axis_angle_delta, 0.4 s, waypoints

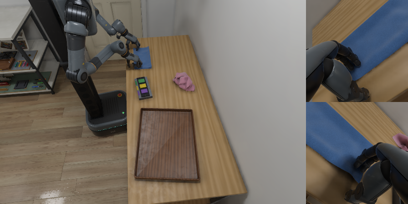R 317 -96 21, -8 1 -100, 99 -9 -8, 53, tips 17 12 124, 27 81 124, 6 82 125, -13 40 67. L 348 115 21, -7 1 -100, -98 21 7, 52, tips 17 -13 124, 27 -81 125, 6 -82 125, -13 -40 67. Base. Camera 209 -1118 953, 14 57 -81, 97 -25 -1

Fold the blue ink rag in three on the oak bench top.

right position: -3.5 0.4 -0.5; rotation: 0.02 1.00 0.03 1.7; gripper: 5.3; thumb: 0.0 0.0 0.0; index: 0.0 0.0 0.0; middle: 0.0 0.0 0.0; ring: 0.0 0.0 0.0
left position: -4.0 0.5 -0.5; rotation: 0.16 0.98 -0.11 2.0; gripper: 5.2; thumb: 0.0 0.0 0.0; index: 0.0 0.1 0.0; middle: 0.0 0.0 0.0; ring: 0.0 0.0 0.0
base: 0.0 0.0 0.0
